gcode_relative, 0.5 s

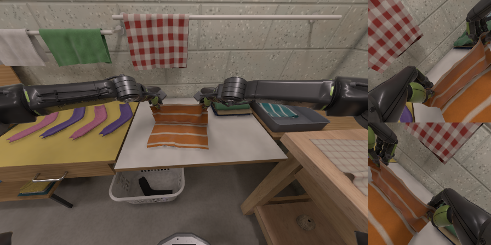R 600 -88 129, 29 9 -95, 92 25 30, 0, tips 12 47 121, 21 53 124, 4 57 125, -12 51 122, -27 53 109. L 604 118 131, 29 -8 -95, -92 23 -31, 0, tips 14 -42 124, 22 -50 126, 3 -48 126, -13 -47 122, -28 -49 110. Base. Head 0 40. Camera 108 0 449, 76 0 -65, 0 -100 0

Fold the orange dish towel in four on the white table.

T1 G91 G1 X-56.2 Y4.0 Z-56.4 A1.8 B-4.4 C0.0 S0.0
T2 G91 G1 X-56.3 Y4.0 Z-56.3 A-1.8 B-4.4 C-0.3 S0.5
